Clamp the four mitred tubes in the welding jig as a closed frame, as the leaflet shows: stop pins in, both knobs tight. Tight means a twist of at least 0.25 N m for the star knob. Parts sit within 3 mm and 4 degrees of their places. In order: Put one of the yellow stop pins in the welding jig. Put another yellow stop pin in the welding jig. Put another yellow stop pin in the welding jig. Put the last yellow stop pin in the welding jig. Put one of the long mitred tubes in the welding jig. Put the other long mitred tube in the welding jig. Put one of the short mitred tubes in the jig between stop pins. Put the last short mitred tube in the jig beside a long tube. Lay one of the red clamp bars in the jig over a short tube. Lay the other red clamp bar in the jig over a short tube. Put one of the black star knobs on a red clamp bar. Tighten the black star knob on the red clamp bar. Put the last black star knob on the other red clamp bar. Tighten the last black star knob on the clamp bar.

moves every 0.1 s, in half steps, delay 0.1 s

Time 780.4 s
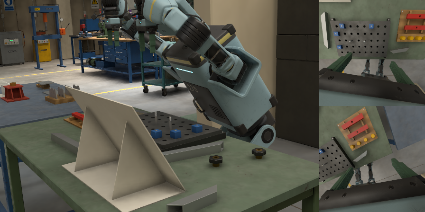C513 R443526733500600500464500593110e462507798 L486528650500600500463500593110e529510596

hold
B499502502
B497507506
B494513512
B491520517
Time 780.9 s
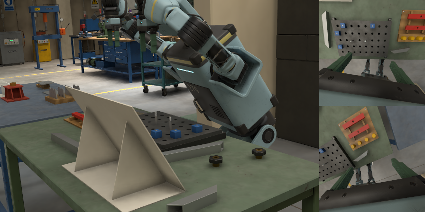C513 R444526730500600500463500593110e462507796 L488528648500600500462500593110e530510595

B488525522
B485530526
B484532528
B483533529
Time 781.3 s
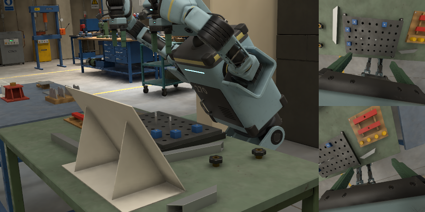C513 R452526715500600500457500590110e466507782 L501528635500600500457500590110e547510585

B483534530
B484533529
B486530526
B488525522
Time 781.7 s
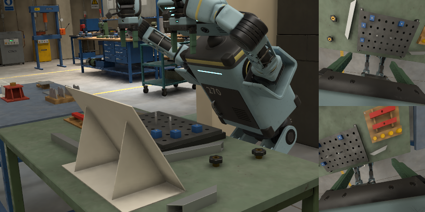C513 R467526691500600500448500586110e473507761 L524528617500600500448500586110e571510573

B490520519
B493514513
B496508507
hold
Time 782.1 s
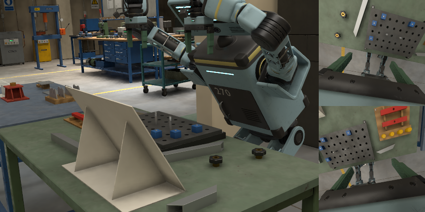C513 R475526680500600500444500583110e479507749 L535528609500600500444500583110e587510566

hold
hold
hold
hold
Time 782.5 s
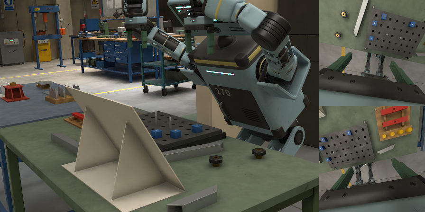C513 R475526681500600500444500583110e479507748 L535528609500600500444500583110e588510566

hold
hold
R489518504500500500494 L496510489500502500496
R477538508500500500484 L493520473500504500490
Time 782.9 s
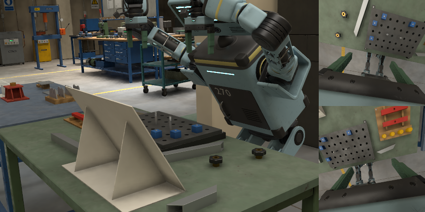C513 R475526680500600500444500583110e479507748 L535528609500600500444500583110e588510566

R466560515 L488530459500504500500
R461572520500500500489 L485534452500506500493
R457580522 L484536448500508500500e519516484
R459578520500500500490e490540532 L484536446500506500493
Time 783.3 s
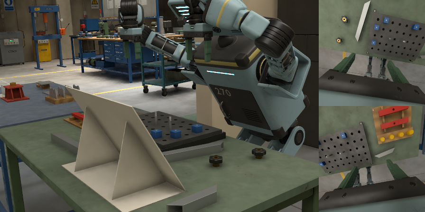C513 R467540684500600500444500583083e476514753 L533535600500600500448500585093e589515562

R459578520 L484536446500506500500
R459576520500500500489 L484538446500508500494
R457580520 L483538444498506500500e512522486
R457578522500500500489 L484536446498506500493e515512491
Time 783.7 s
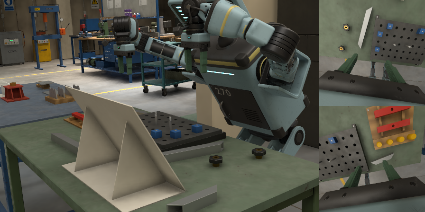C513 R458557688500600500444500583062e474524760 L529543588500600500452500588080e593520559

R459578522e499534525 L484534446500508500500
R461576520500500502495 L484536446500506500494
R466578515 L484536448500506500500
R474584513500500500500 L484538448500506500495
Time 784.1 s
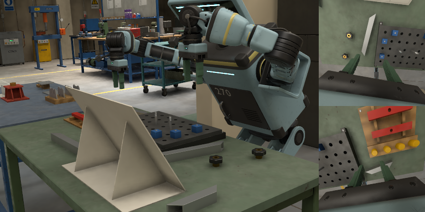C513 R450574693500600500444500583046e473531764 L526551576500600500456500590067e595523557

R487576507 L485532454498506500500
R497566505 L489528461498506500500
R502550502e501510506 L492520471
R502532500 L494514481500502500500e502504498
